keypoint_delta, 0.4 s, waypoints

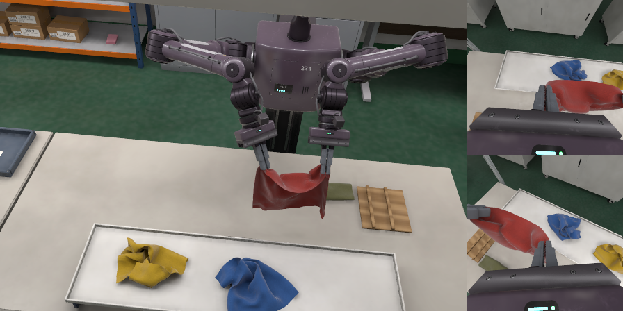R 120 934 864, 31 79 -53, -86 0 -50, 3. L 296 935 851, -6 77 -64, -100 0 8, 3. Base. Camera 2130, 2 72 69, 100 -3 0

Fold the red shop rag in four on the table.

R497500501505500502497500497 L497500501496499500505499499 B501398500
